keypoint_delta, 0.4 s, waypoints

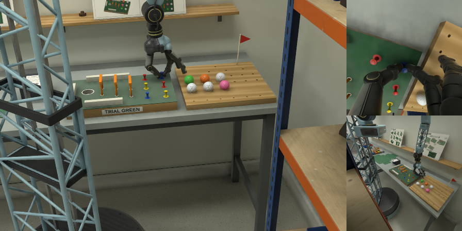R -78 789 1758, 8 100 5, 93 -9 37, 4, tips 0 -15 176, 30 94 177, 0 12 178, -30 95 176. Base. Camera 832, -2 50 87, 100 3 0

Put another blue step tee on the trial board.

R500501500496500498504499502t500498500i500500500m500502500r500500500 B500500500
